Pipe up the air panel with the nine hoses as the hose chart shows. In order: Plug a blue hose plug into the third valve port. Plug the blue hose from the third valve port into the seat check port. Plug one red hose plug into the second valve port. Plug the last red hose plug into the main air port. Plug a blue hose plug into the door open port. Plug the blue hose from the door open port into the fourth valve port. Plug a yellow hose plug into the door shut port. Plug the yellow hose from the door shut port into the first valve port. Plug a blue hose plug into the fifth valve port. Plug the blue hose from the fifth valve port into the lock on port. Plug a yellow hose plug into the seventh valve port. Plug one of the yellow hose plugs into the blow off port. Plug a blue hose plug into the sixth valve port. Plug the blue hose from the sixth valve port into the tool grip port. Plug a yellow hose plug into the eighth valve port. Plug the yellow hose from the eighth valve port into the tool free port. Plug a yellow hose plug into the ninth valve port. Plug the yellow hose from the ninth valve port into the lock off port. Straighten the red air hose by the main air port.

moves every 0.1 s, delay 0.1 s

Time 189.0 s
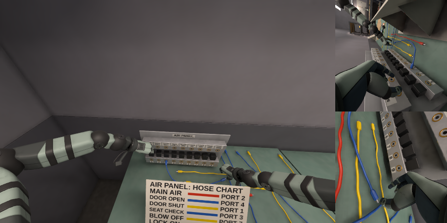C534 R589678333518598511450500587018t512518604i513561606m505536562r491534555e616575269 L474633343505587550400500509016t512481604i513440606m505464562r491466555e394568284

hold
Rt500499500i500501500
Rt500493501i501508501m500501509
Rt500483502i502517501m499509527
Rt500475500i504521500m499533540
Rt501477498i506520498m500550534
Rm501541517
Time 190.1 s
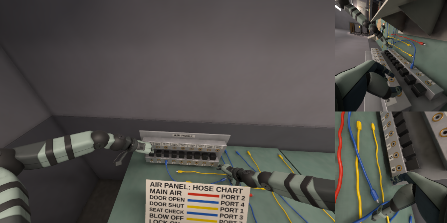C534 R589678333518598511450500587080t513490603i519588605m505587605r491534555e616575269 L474633343505586550400500509016t512481604i513440606m505464562r491466555e394568284

R500500499t500507501i500493501m500489500
R500501498500501500500t500510501i500490500m500488500
R500502498500503500500t500511500i500491499m500489500
R499502498501504500500t499511500i500494499m500489500
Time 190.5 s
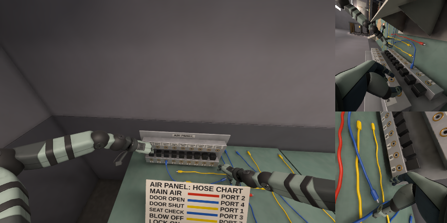C534 R589678333518598511451500587072t513496605i520581607m505579605r491534555e616576269 L474633343505586550400500509016t512481604i513440606m505464562r491466555e394568284

R499503498501504500500t499511500i500495499m500489500
R499503497501504500500t500511500i500493500m500489500
R499503498502504500500t500512500i500490500m500489500
R499503498502504500500t500511500i500489500m500495500
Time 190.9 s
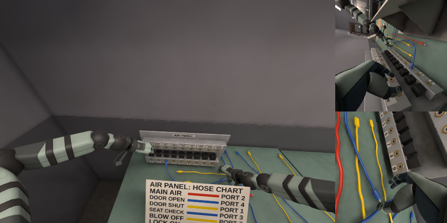C534 R589680333519598510456499590048t512508605i520573605m505566605r491534555e616577269 L474633343505586550400500509016t512481604i513440606m505464562r491466555e394568284

R499503498501504500500t500509500i500488500m500495500
R499503498501504500500t500501500i500499500
R500503498501504500500t501504499i500498499m500494499r500500498
R500503497501504500500t500501500i500498500m500499500r500501500
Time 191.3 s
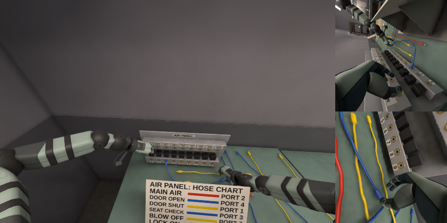C534 R589681332519598511461497592028t513519605i520560605m505559605r491534555e616578269 L474633343505586550400500509016t512481604i513440606m505464562r491466555e394568284

R499502497501504500500i500498500r500500501
R499502498501503500500t500505500i500496500m500499500r500500499
R500501499501502500500t500501500i500499500m500501500r500500501
Rt500502500i500499500m500499500
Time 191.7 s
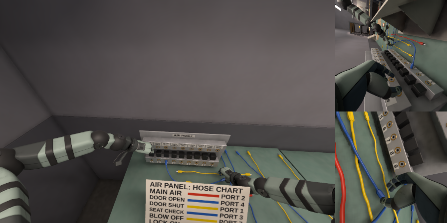C534 R589683332520597511466496594025t513521604i520560605m505557605r491534555e615580269 L474633343505586550400500509016t512481604i513440606m505464562r491466555e394568284

Rt500499500i500499500m500501500r500500501
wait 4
R500500499
R500501499
R500502498
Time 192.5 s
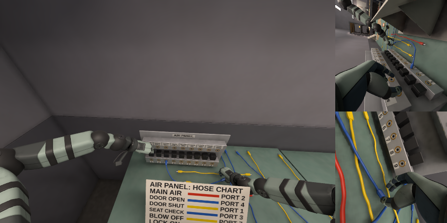C534 R589683332520597512467495594023t513521604i520558605m505558605r491534556e616580269 L474633343505586550400500509016t512481604i513440606m505464562r491466555e394568284

R499502498
R499503499
R499503499501501500500
R499503499
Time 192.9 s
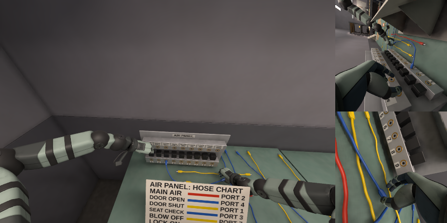C534 R589685332520597512467495594023t513521604i520558605m505558605r491534556e615581270 L474633343505586550400500509016t512481604i513440606m505464562r491466555e394568284

R499504499
R500504499
R500504499
R500503499
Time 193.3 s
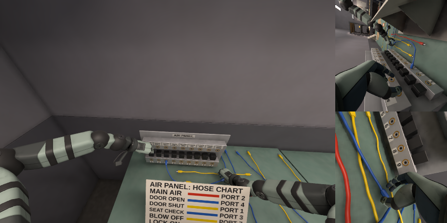C534 R588686332520597512468495595023t513521604i520558605m505558605r491534556e615582271 L474633343505586550400500509016t512481604i513440606m505464562r491466555e394568284

R499502499
R500502499
hold
hold
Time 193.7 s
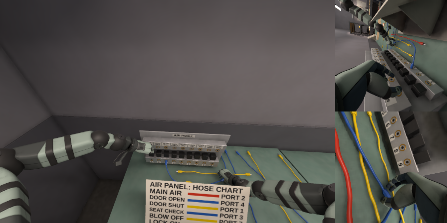C534 R588687332520597512468495595023t513521604i520558605m505558605r491534556e614583271 L474633343505586550400500509016t512481604i513440606m505464562r491466555e394568284

hold
Rt500503500i500497500m500497500
Rt500505500i500496500m500495500
Ri500496500
Rt500504500i500496500m500495500
Rt500504500i500496500m500495500
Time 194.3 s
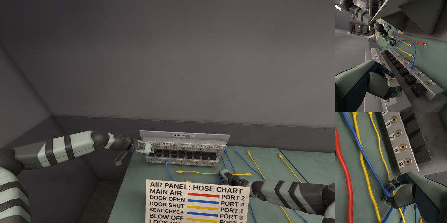C534 R589688332520597512468495594015t513526604i520554605m505553605r491534556e614583271 L474633343505586550400500509016t512481604i513440606m505464562r491466555e394568284

Rt500504500i500496500m500495500
Rt500499500i500495500m501500500
Rt500502499i500499499m500499499
Rt500507498i500498499m500497499r500500499
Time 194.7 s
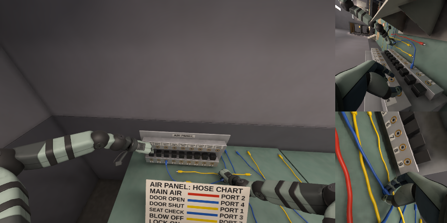C534 R589688332520597512468495594012t513526605i520550606m506551606r491534556e614583271 L474633343505586550400500509016t512481604i513440606m505464562r491466555e395568284

Rt501512496i499497498m499495498r500500497
Rt501511497
hold
Rm500495498r500500498
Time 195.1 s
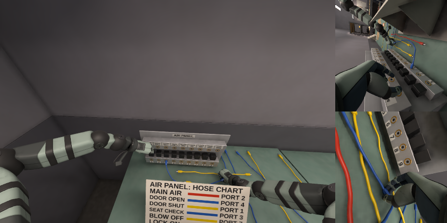C534 R589688332520597512468495595009t513528604i520551605m505550605r491534553e614583271 L474633343505586550400500509016t512481604i513440606m505464562r491466555e394568284

Rr500500498
Rr500500498
hold
Ri500496499r500500498
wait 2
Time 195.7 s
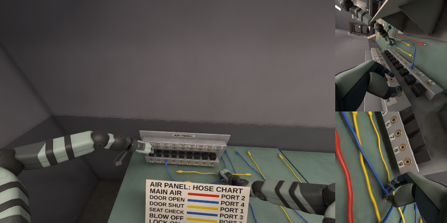C534 R589688332520597512468495595009t513528604i520551605m506550605r491534550e614583271 L474633343505586550400500509016t512481604i513440606m505464562r491466555e394568284

R499495499t501511497i499495499m499494498r500501498
R499490499t501512496i499494498m499494497
R500484499
R501481499t501512496m500494497r500501499
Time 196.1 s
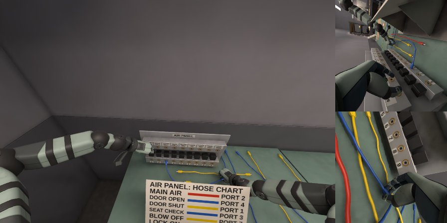C534 R588684331520597512468495595008t513529604i520550605m505549605r491535548e615581270 L474633343505587550400500509016t512481604i513440606m505464562r491466555e394568284

R500482499500497500500
R499485499500494500500
R499487500500491499500
R499489500500490498500
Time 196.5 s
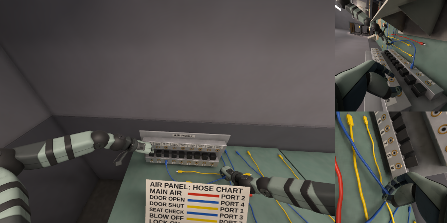C534 R588678332519597513462495592008t513528604i520550605m505549605r491536547e617577268 L474633343505586550400500509016t512481604i513440606m505464562r491466555e394568284

R498490500500490499500
R497491499500490499500
R496493499500490499500
R496493500500490499500
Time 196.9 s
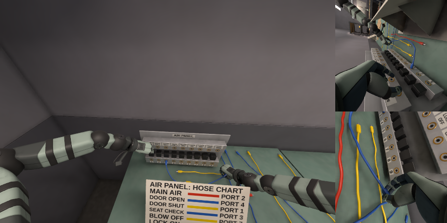C534 R587674332519597517447496585008t513528604i520550605m505549605r491536547e617573266 L474633343505586550400500509016t512481604i513440606m505464562r491466555e394568284

R496494501500490499500
R495494501500490499500
R495494500500490499500
R495494500501490499500
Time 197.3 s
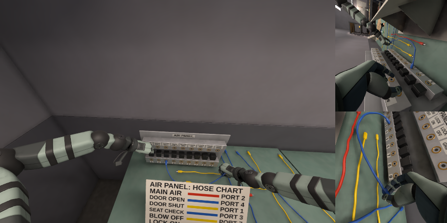C534 R585672333518597519435497576008t513528604i520550605m505549605r491536547e617571267 L474633343505587550400500509016t512481604i513440606m505464562r491466555e394568284

R494495501501490498500
R494496501500490498500
R493495501500490499500
R493495501500490499500
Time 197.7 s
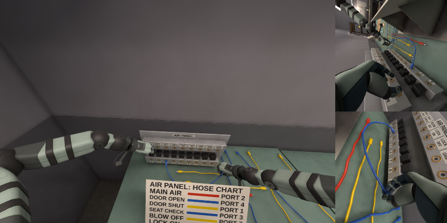C534 R583671333517596522426498567008t513528604i520550605m505549605r491536547e616570268 L474633343505586550400500509016t512481604i513440606m505464562r491466555e394568284

R492495501500490499500
R492494501500490499500
R492493501500490499500
R492493501500490499500
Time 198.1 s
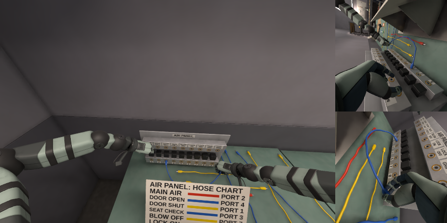C534 R580668334515596524417499556008t513528604i520550605m505549605r491536547e614568270 L474633343505587550400500509016t512481604i513440606m505464562r491466555e394568284

R491493501500490499500
R491492501500490499500
R490491501500491499500
R489490501500492499500
